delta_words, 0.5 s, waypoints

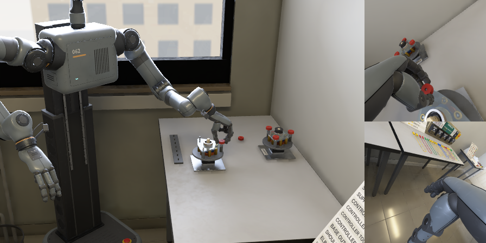R -431 725 1122, 0 100 0, 71 0 -71, 96, tips 17 -13 122, 29 106 123, 6 107 125, -18 107 121. L 180 769 1568, 0 100 0, -97 0 -24, 21, tips 17 -27 123, 25 -64 124, 6 -64 124, -13 -40 65. Base. Camera 883, 1 40 92, 100 -1 0

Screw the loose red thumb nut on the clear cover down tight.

R away 1t500500500i500500500 L left 1 away 1 cw 49 close 16t501487497i499507498m500505498r500500494
